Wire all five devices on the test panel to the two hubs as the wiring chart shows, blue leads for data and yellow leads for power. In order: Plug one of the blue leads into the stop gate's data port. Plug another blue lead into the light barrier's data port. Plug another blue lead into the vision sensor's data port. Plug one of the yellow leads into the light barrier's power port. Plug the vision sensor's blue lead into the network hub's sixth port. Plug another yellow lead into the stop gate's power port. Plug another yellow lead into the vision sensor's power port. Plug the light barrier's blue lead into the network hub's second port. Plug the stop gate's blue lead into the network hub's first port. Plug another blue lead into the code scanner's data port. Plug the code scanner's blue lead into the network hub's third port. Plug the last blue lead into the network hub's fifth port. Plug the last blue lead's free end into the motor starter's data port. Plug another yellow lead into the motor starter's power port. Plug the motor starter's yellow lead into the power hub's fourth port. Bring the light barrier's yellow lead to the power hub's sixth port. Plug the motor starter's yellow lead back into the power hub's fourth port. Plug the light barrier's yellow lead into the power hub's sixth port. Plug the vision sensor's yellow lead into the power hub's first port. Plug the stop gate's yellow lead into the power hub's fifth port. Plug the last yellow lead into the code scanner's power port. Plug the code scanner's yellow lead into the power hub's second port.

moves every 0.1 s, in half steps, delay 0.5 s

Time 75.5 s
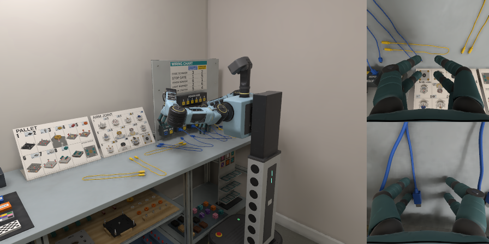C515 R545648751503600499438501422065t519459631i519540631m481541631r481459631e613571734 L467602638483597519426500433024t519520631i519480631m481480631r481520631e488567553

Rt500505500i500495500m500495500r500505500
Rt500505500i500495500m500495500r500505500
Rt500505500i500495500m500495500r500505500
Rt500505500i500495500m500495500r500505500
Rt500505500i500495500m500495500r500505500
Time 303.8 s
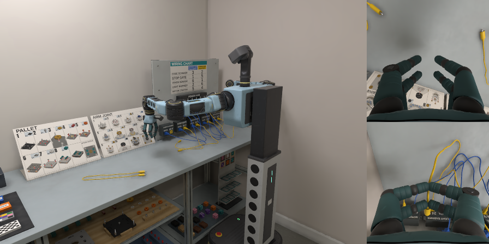C515 R595600753500600500432501426000t519496610i519507610m481507609r481492608e667555729 L444613622501600500462500408024t518520631i519480631m481480631r481520631e486561556

R429510523
R445518525502504502500
R465518520
R482512513
R495506505
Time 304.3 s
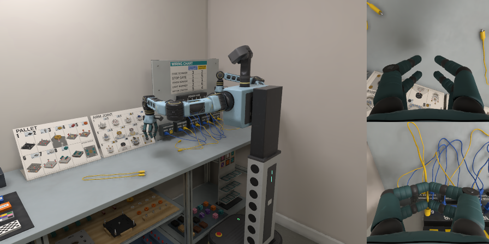C515 R573584752500600501427501432000t519496610i519507610m481507608r481492608e647548735 L444613622501600500462500408024t518520631i519480631m481480631r481520631e486561556

hold
hold
hold
hold
hold
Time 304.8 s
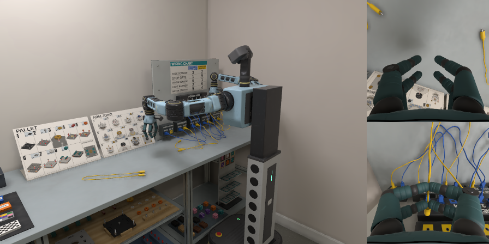C515 R564587757500600502425501433000t519496610i519507610m481507608r481492608e636548737 L444613622501600500462500408024t518520631i519480631m481480631r481520631e486561556

R504498499
hold
hold
R504500499
hold
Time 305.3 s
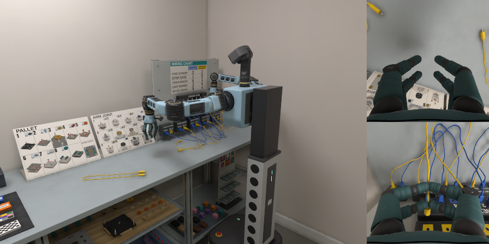C515 R564587757499600502425501433000t519496610i519507610m481507608r481492608e636548737 L444613622501600500462500408024t518520631i519480631m481480631r481520631e486561556

hold
hold
hold
hold
hold
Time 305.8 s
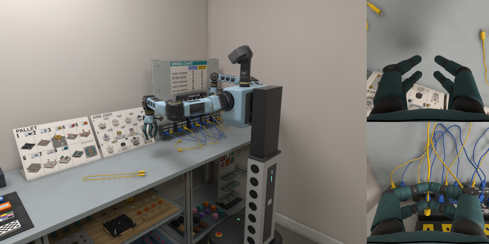C515 R564587757499600502425501433000t519496610i519507610m481507608r481492608e636548737 L444613622501600500462500408024t518520631i519480631m481480631r481520631e486561556

R498498502505498505500
R495498509510496511500
R488498516514494514500
R483500521517494518500e514496498
R480500525517496518500e510496498
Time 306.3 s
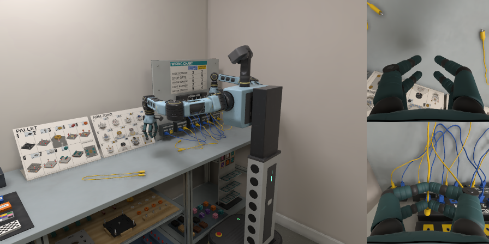C515 R564587757499600502425501433000t519496610i519507610m481507608r481492608e636548737 L444613622501600500462500408024t518520631i519480631m481480631r481520631e486561556

R480500525515496516500
R483500523
R489500518505498505500
R493500509
R499498504502500502500
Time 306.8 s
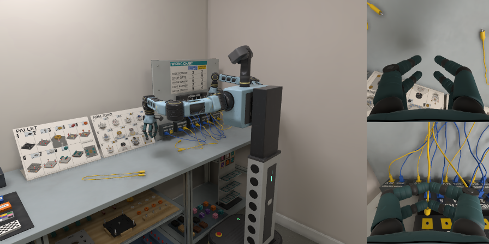C515 R561587760491599510428501431000t519496610i519507610m481507608r481492608e638548737 L444613622501600500462500408024t518520631i519480631m481480631r481520631e486561556

hold
Rt500505496i500493495r500503499
Ri500492495m500497498r500503498
R502500500t500506496i500492494m500496497r500504498
Rt500504496r500503498
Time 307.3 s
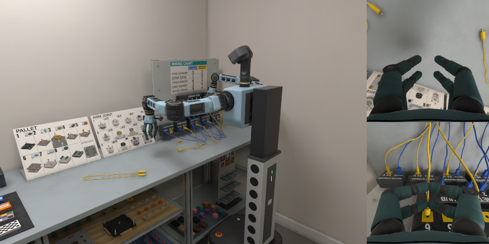C515 R558588764486598515429500430000t519496610i519507610m481506608r481493608e638548737 L444613622501600500462500408024t518520631i519480631m481480631r481520631e486561556

Rr500504498
Rt500504495i500491493r500504497
Rt500506494i500490492m500494495r500506496
Ri500489492
Ri500489492m500493495r500506495
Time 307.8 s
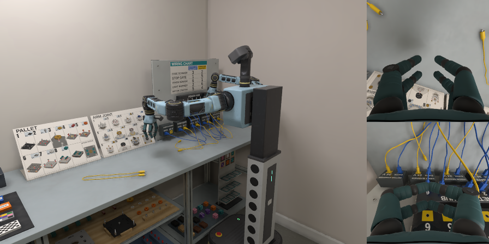C515 R558587764485598516429501430000t519496610i519507610m481506608r481494607e638548737 L444613622501600500462500408024t518520631i519480631m481480631r481520631e486561556

Ri500488492m500493495r500507495
R504498497t500507494i500488491m500492494r500507494
R510498488495502495500
R519498481490502489500
R526498472484504486500
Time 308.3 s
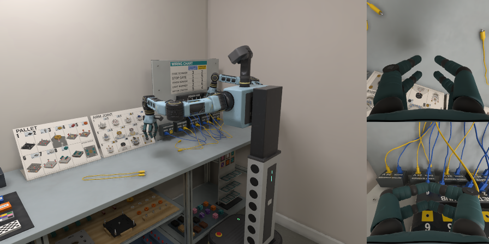C515 R558587764485598516429501430000t519496609i519506609m481505607r481494607e638548737 L444613622501600500462500408024t518520631i519480631m481480631r481520631e486561556

R530498469481506485500
R530496469483506484500
R524496474486504486500
R517498481490502489500
R509498491
hold
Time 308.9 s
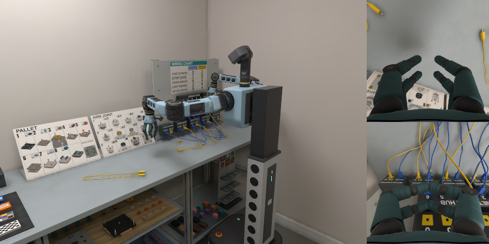C515 R561587761491599510427500431000t519496609i519506609m481505607r481494607e638548737 L444613622501600500462500408024t518520631i519480631m481480631r481520631e486561556

hold
hold
R522500488t500505495i500490492m500494495r500505496
R545500475t500497498i500500496m500502499r500498499
R573504462t500489499i500510499m500512501r500489501
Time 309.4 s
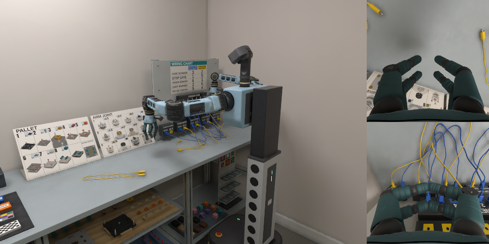C515 R564587757499600502426501433000t519496609i519506609m481505607r481494607e637547737 L444613622501600500462500408024t518520631i519480631m481480631r481520631e486561556

R594512455498500498500t500489500i500514500m500515502r500486502
R613532448t500488501m500512502
R623556444495500497500t500493501
R620586436495500497500
R608608430493500495500
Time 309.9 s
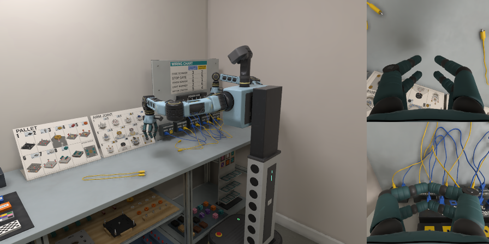C515 R568587754499600503426501433000t519493608i519506608m481507607r481493607e640548737 L443614622501600500462500408024t518520631i519480631m481480631r481520631e486561556

R590628427
R570636428493500495500
R542636443
R517628457495500497500
R502614473495500497500
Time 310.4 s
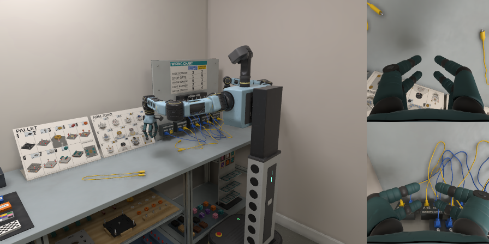C515 R591597743500600502426501433023t519480609i519519609m481520609r481480609e662553731 L444613622501600500462500408024t518520631i519480631m481480631r481520631e486561556

R496598485e477512518
R496580490e480510513
R499562494e483506511
R503538495
hold
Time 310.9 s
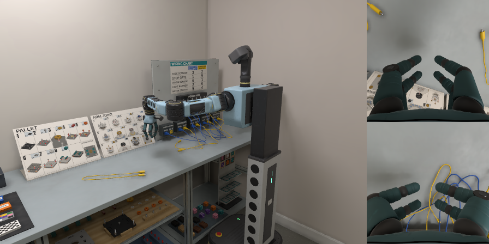C515 R601627731503600498426501433023t519480609i519520609m481520609r481480609e674561725 L444613622501600500462500408024t518520631i519480631m481480631r481520631e486561556

hold
hold
hold
R491508506505508503500
R482518513509516507500
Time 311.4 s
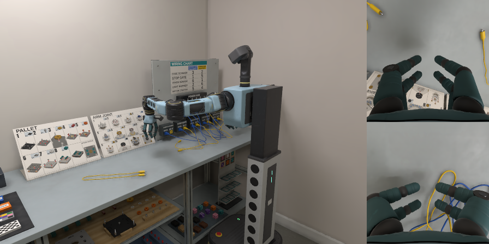C515 R601640729504600497426501433023t519480609i519520609m481520609r481480609e670562727 L444613622501600500462500408024t518520631i519480631m481480631r481520631e486561556

R473530519514524512500
R469540521516526514500
R473546519516524512500
R478548514514520510500
R487542508509514507500
R494532503
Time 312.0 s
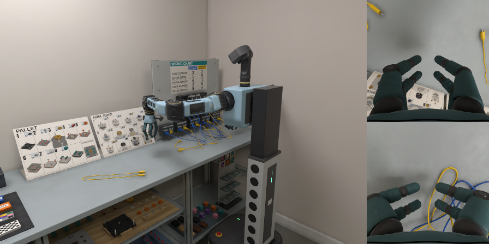C515 R599642731502600500422501437023t519480609i519520609m481520609r481480609e670562727 L444613622501600500462500408024t518520631i519480631m481480631r481520631e486561556

R498520500
hold
hold
R502500500
hold
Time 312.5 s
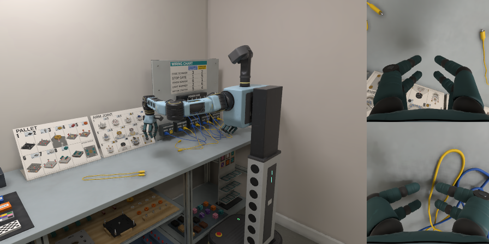C515 R593651734496600509414501449023t519480609i519520609m481520609r481480609e665565729 L444613622501600500462500408024t518520631i519480631m481480631r481520631e486561556

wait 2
Rt500505500i500495500m500495500r500505500
hold
Rt500505500m500495500
Rt500505500i500495500m500495500r500505500
Rt500505500i500495500m500495500r500505500
Rt500505500m500495500
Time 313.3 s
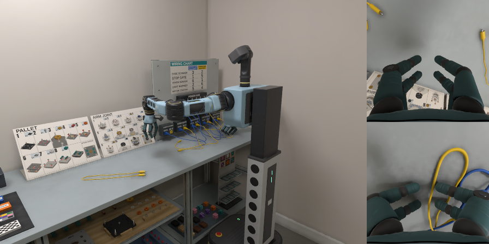C515 R593653734495599510413501450023t519480609i519520609m481520609r481480609e664566730 L444613622501600500462500408024t518520631i519480631m481480631r481520631e486561556

Rt500505500i500495500m500495500r500505500
Rt500505500i500495500m500495500r500505500
Rt500505500m500495500r500505500
Rt500505500i500495500m500495500r500505500
Rt500506499m500494499
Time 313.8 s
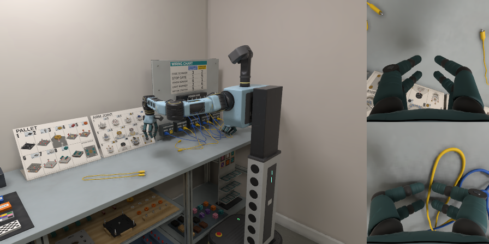C515 R593653734495599510413501450007t519489609i519512609m481512609r481487609e664566730 L444613622501600500462500408024t518520631i519480631m481480631r481520631e486561556

Rt500502498i500497498m500497497r500503498
Rt500505495i500492494m500492493r500508494
Rt500508493i500488491m500488490r500512491
Rt500509493i500487490m500486489r500513490
Rr500513490
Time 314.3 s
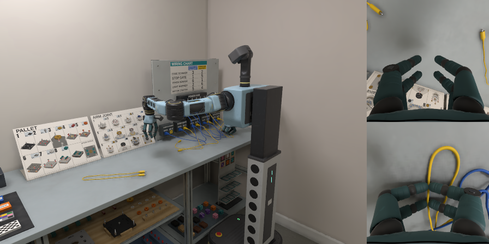C515 R593653734495599510413501450000t519494610i519509610m481508611r481491610e664566730 L444613622501600500462500408024t518520631i519480631m481480631r481520631e486561556

hold
hold
hold
Re503516495
Re511522492
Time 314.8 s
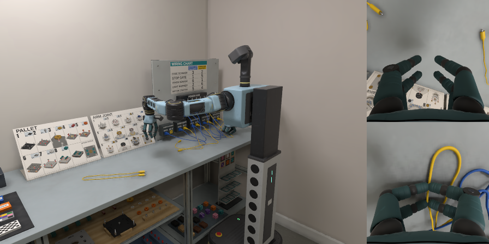C515 R593653734495599510413501450000t519495610i519507610m481507610r481492610e664566730 L444613622501600500462500408024t518520631i519480631m481480631r481520631e486561556

Re512532488
Re512530488
Re512532486
Re512532486
Re512534484
R502498500500504502500e510532484
R502494498500512502500
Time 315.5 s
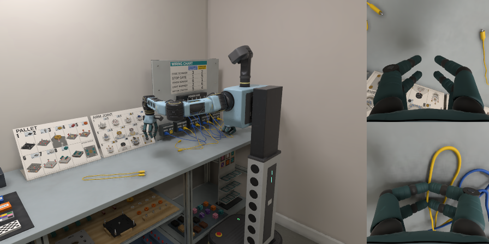C515 R593653734495599509413501450000t519495610i519507610m481507610r481492610e666569729 L444613622501600500462500408024t518520631i519480631m481480631r481520631e486561556

R499492496502522500500
R499492494502530500500
R497492494500536500500
R497492494500538500500
R497494496500540500500
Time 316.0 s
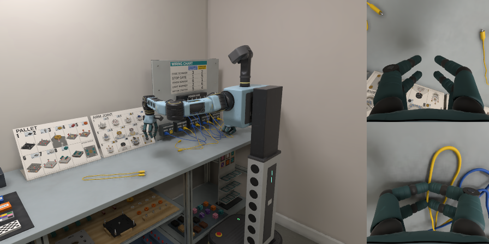C515 R593653734495599509413500451000t519495610i519507610m481507610r481492610e668576726 L444613622501600500462500408024t518520631i519480631m481480631r481520631e486561556

R497496496500538500500
R497496496500538500500
R495496497500538500500
R498494498500540500500
R498496498500540500500
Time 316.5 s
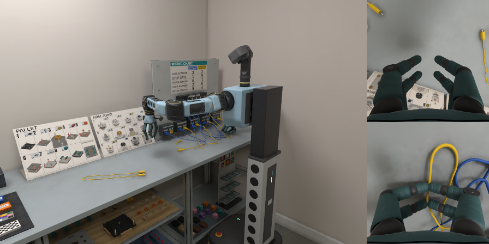C515 R592651734498599511404501472000t519495610i519507610m481507610r481492610e668578725 L444613622501600500462500408024t518520631i519480631m481480631r481520631e486561556

R498496498500540500500
R498498500500538500500
R496498501500538502500
R496496501500538502500
R496496499500540500500
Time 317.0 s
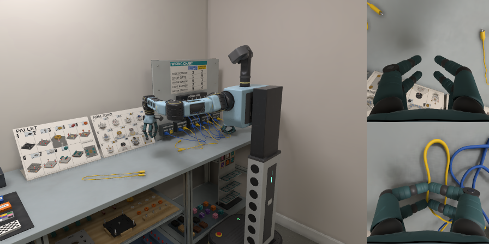C515 R591650733501599511400501500000t519495610i519507610m481507610r481492610e666580726 L444613622501600500462500408024t518520631i519480631m481480631r481520631e486561556

R498496498500540500500
R498496500500540500500
R498496500500538500500
R498498502500538500500
R498498502500538500500
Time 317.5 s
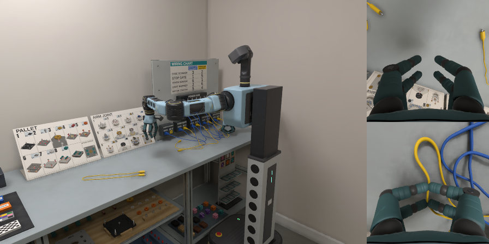C515 R589650733503599510404500528000t519495610i519507610m481507610r481492610e664582726 L444613622501600500462500408024t518520631i519480631m481480631r481520631e486561556

R496498503500538500500
R498498502500538500500
R499498504500540502500
R499498504500540502500
R499498504500540500500
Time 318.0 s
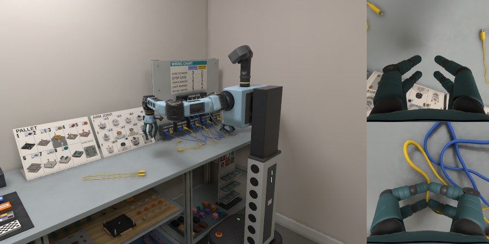C515 R588649734506599509416501554000t519495610i519507610m481507610r481492610e662584726 L444613622501600500462500408024t518520631i519480631m481480631r481520631e486561556

R498498502500538500500
R498498502500538500500
R501496504500540500500
R501496504500540500500
R501496504500538500500
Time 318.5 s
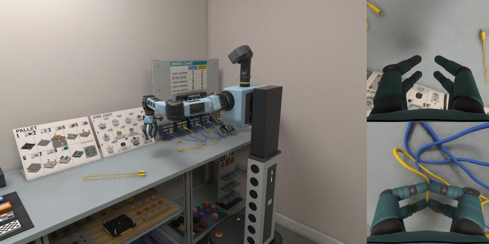C515 R587649735508599506435500576000t519495610i519507610m481507610r481492610e660585726 L444613622501600500462500408024t518520631i519480631m481480631r481520631e486561556

R501498504500538500500e494500503
R503498504500538500500
R503498506500540500500
R503496506500540502500
R503496504500540502500
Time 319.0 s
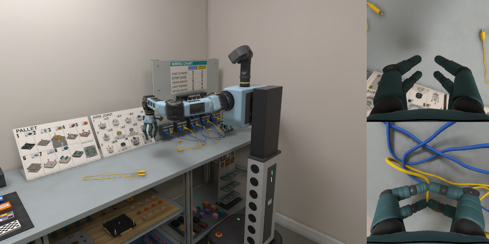C515 R586648736510599504459501591000t519495610i519507610m481507610r481492610e659587726 L444613622501600500462500408024t518520631i519480631m481480631r481520631e486561556

R503496504502538500500
R503498506500538500500
R503498506500538500500
R505498505500540500500
R505498503500540500500
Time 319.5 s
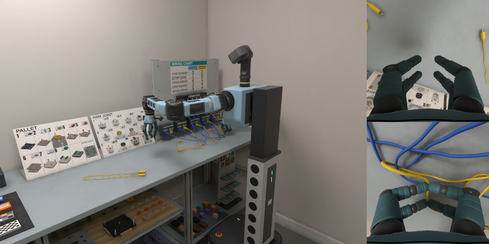C515 R586648737510599501486501599000t519495610i519507610m481507610r481492610e658587726 L444613622501600500462500408024t518520631i519480631m481480631r481520631e486561556

R505498505500540500500
R505498505500538502500
R507498505500538500500
R507500505502538500500
R507498505502540500500
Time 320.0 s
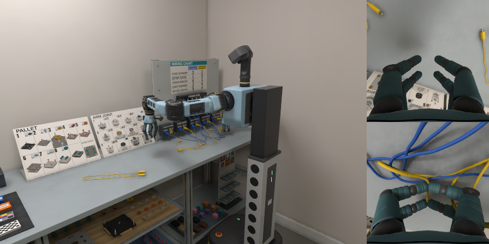C515 R587648739510599498514501599000t519495610i519507610m481507610r481492610e658588726 L444613622501600500462500408024t518520631i519480631m481480631r481520631e486561556

R507498505500540500500
R507498505500540500500
R507498503500538502500
R507498503500538502500
R507498503500538500500
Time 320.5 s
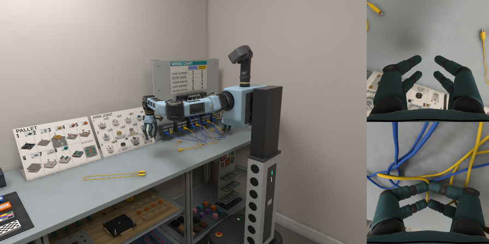C515 R588647740509599495541500591000t519495610i519507610m481507610r481492610e659588725 L444613622501600500462500408024t518520631i519480631m481480631r481520631e486561556

R507498503500540500500
R506498501500540500500
R508498501500540500500
R510498500500540502500
R511500502500540502500e510490500
